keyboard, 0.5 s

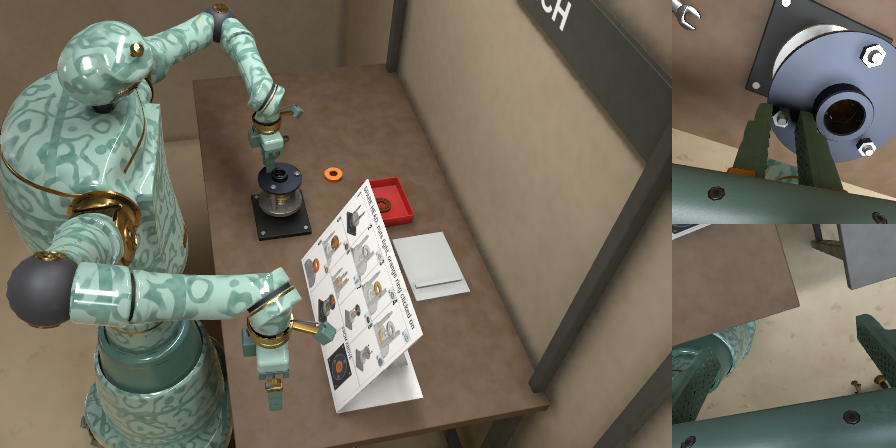R -59 971 543, 1 100 0, 13 0 -99, 110. L -119 1130 1218, 0 100 0, 36 0 -93, 20. Base. Camera 1290, 3 74 67, 100 -5 0

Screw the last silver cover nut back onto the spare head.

L> q22 x11
